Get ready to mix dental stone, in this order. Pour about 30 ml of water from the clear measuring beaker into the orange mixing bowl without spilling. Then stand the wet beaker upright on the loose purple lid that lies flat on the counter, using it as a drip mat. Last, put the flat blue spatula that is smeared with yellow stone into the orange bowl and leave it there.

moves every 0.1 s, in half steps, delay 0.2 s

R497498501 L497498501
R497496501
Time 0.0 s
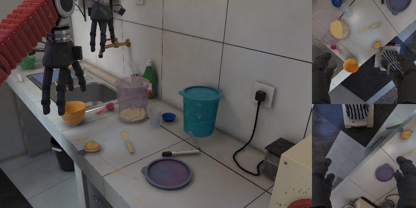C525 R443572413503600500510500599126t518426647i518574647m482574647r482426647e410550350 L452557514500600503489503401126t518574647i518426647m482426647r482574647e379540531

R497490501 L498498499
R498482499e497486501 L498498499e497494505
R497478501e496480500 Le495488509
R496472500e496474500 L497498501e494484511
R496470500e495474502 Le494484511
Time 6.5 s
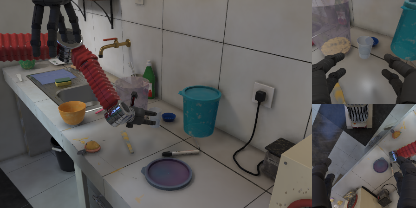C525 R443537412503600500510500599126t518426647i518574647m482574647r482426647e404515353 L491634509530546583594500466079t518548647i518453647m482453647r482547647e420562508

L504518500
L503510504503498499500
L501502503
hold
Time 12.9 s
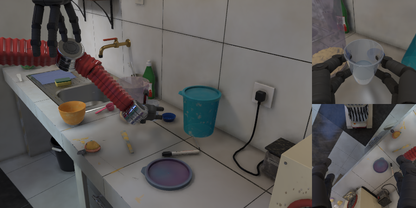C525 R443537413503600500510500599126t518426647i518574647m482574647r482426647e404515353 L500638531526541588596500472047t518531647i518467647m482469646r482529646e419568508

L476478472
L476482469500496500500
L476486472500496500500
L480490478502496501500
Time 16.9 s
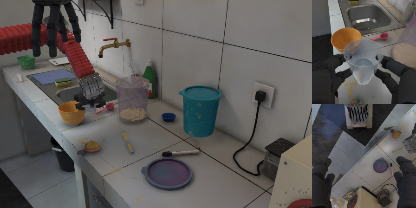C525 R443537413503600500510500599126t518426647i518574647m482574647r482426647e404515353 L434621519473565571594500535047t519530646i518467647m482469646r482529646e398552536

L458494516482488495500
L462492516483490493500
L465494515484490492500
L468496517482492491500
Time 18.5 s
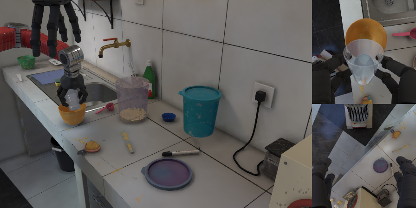C525 R443537413503600500510500599126t518426647i518574647m482574647r482426647e404515353 L412624535482594527587502549047t519530646i518467647m482469646r482529646e348561557

L498498504496500498500
hold
hold
hold
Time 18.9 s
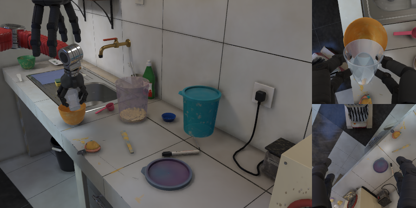C525 R443537413503600500510500599126t518426647i518574647m482574647r482426647e404515353 L412625536484596523587503549047t519530646i518467647m482469646r482529646e345562557

hold
hold
L498498499
hold
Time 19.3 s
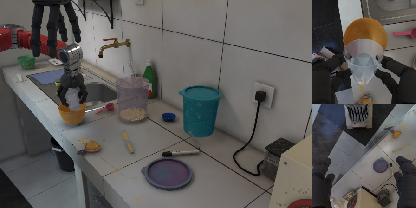C525 R443537413503600500510500599126t518426647i518574647m482574647r482426647e404515353 L412625536484596523587503549047t519530646i518467647m482469646r482529646e345562557

hold
L500498500
hold
hold
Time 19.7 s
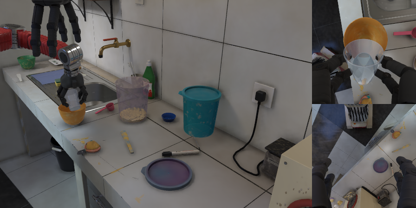C525 R443537413503600500510500599126t518426647i518574647m482574647r482426647e404515353 L412625536484596523587503549047t519530646i518467647m482469646r482529646e345562557

L497496501498500499500
hold
L498498504496500498500
L497498505496500498500
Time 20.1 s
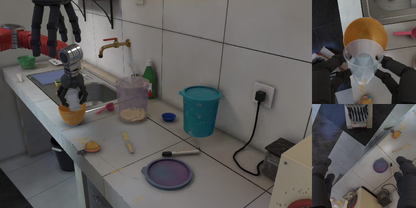C525 R443537413503600500510500599126t518426647i518574647m482574647r482426647e404515353 L412625536484596523587503549047t519530646i518467647m482469646r482529646e345562557

L496498507495500497500
L494496508495500497500e478514500
L494496508493500496500
L495496509493500496500
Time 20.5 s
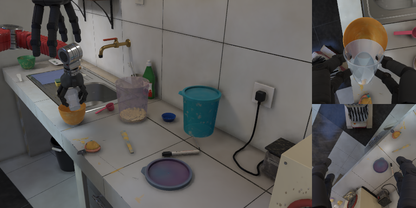C525 R443537413503600500510500599126t518426647i518574647m482574647r482426647e404515353 L411625537485597521587503549047t519530646i518467647m482469646r482529646e342562557

L496498512493500496500
L496500512491500495500
L496500512492500494500
L495498509492500494500
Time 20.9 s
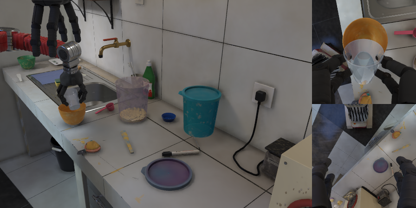C525 R443537413503600500510500599126t518426647i518574647m482574647r482426647e404515353 L410625539488598516587503548047t519530646i518467647m482469646r482529646e338565557

L494496511491500495500
L494496511491500495500
L494496511491500495500
L495496509491500495500
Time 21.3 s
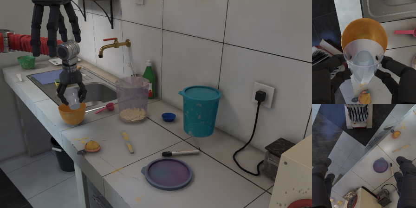C525 R443537413503600500510500599126t518426647i518574647m482574647r482426647e404515353 L410625541492599510588503548047t519530646i518467647m482469646r482529646e333567556

L495496509491500495500
L497498510491500495500
L495500509491500495500
L496500507491500495500
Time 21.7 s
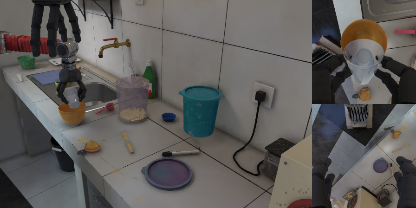C525 R443537413503600500510500599126t518426647i518574647m482574647r482426647e404515353 L409625543495600503588503548047t519530646i518467647m482469646r482529646e328568556

L495500504491500495500
L495500504491500495500
L495500504491500495500
L495500504491500495500
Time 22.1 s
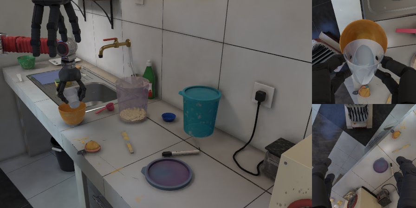C525 R443537413503600500510500599126t518426647i518574647m482574647r482426647e404515353 L408626545498600497588503548047t519530646i518467647m482469646r482529646e325570555

L496500503491500495500
L496500503492500494500
L497498501492500494500
L497498501493500496500e491514495
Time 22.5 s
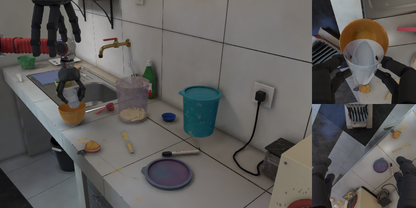C525 R443537413503600500510500599126t518426647i518574647m482574647r482426647e404515353 L408626546501600490588503548047t519530646i518467647m482469646r482529646e322571554

L499496502495500497500
L499498502495500497500
hold
L497500501498500499500
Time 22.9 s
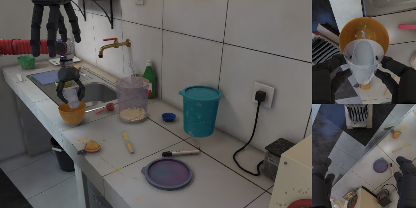C525 R443537413503600500510500599126t518426647i518574647m482574647r482426647e404515353 L407627546505599486588503547047t519530646i518467647m482469646r482529646e319574553

hold
hold
hold
hold
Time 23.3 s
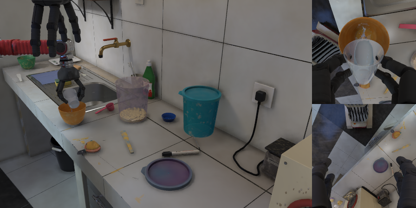C525 R443537413503600500510500599126t518426647i518574647m482574647r482426647e404515353 L407627546506599484588503547047t519530646i518467647m482469646r482529646e319574553

hold
hold
hold
hold
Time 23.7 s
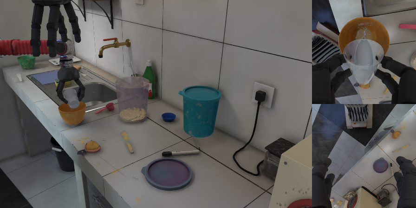C525 R443537413503600500510500599126t518426647i518574647m482574647r482426647e404515353 L407627546506599484588503547047t519530646i518467647m482469646r482529646e319574553

hold
hold
hold
hold
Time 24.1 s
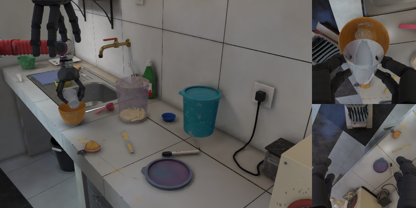C525 R443537413503600500510500599126t518426647i518574647m482574647r482426647e404515353 L407627546506599484588503547047t519530646i518467647m482469646r482529646e319574553

hold
hold
hold
hold
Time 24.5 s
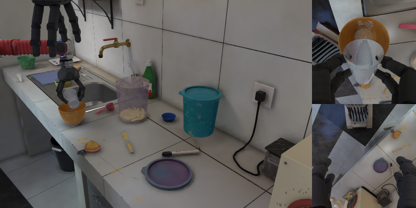C525 R443537413503600500510500599126t518426647i518574647m482574647r482426647e404515353 L407627546506599484588503547047t519530646i518467647m482469646r482529646e319574553

hold
hold
hold
hold
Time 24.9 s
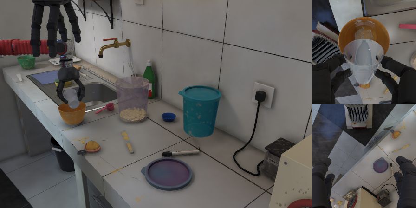C525 R443537413503600500510500599126t518426647i518574647m482574647r482426647e404515353 L407627546506599484588503547047t519530646i518467647m482469646r482529646e319574553

hold
hold
hold
hold
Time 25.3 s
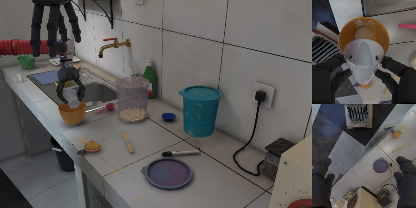C525 R443537413503600500510500599126t518426647i518574647m482574647r482426647e404515353 L407627546506599484588503547047t519530646i518467647m482469646r482529646e319574553

hold
hold
hold
hold
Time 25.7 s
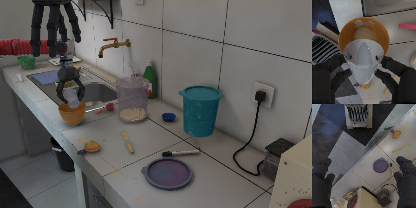C525 R443537413503600500510500599126t518426647i518574647m482574647r482426647e404515353 L407627546506599484588503547047t519530646i518467647m482469646r482529646e319574553

hold
hold
hold
hold
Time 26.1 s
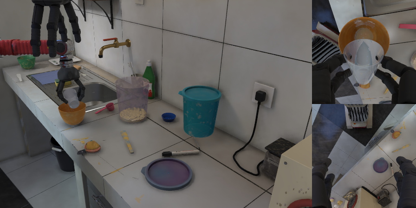C525 R443537413503600500510500599126t518426647i518574647m482574647r482426647e404515353 L407627546506599484588503547047t519530646i518467647m482469646r482529646e319574553

hold
hold
hold
hold
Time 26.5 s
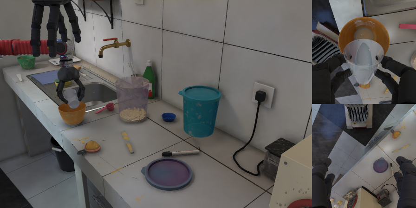C525 R443537413503600500510500599126t518426647i518574647m482574647r482426647e404515353 L407627546506599484588503547047t519530646i518467647m482469646r482529646e319574553

Lm501522494r501481495
hold
hold
L497496501498500499500
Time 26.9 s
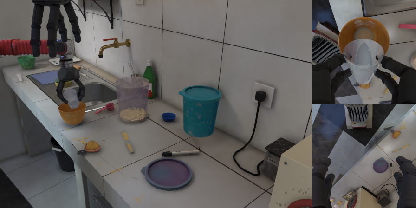C525 R443537413503600500510500599126t518426647i518574647m482574647r482426647e404515353 L407627546506599484588503547047t519530646i518467647m482469646r482529646e319574553

hold
L498498499498500499500
L500498500498500499500
L500496500
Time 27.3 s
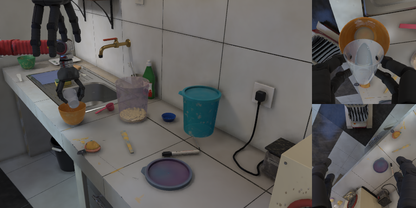C525 R443537413503600500510500599126t518426647i518574647m482574647r482426647e404515353 L407627546506598483588503547047t519530646i518467647m482469646r482529646e318574553

L498496499498500499500
hold
hold
hold
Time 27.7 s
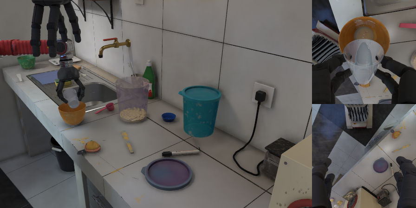C525 R443537413503600500510500599126t518426647i518574647m482574647r482426647e404515353 L407627546506598482588503547047t519530646i518467647m482469646r482529646e318574553

hold
L500496500
hold
hold
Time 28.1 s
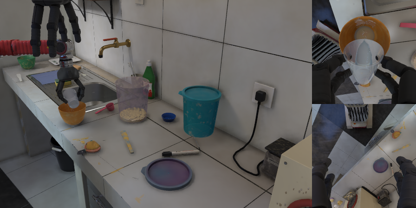C525 R443537413503600500510500599126t518426647i518574647m482574647r482426647e404515353 L407627546506598482588503547047t519530646i518467647m482469646r482529646e318574553

hold
hold
hold
hold
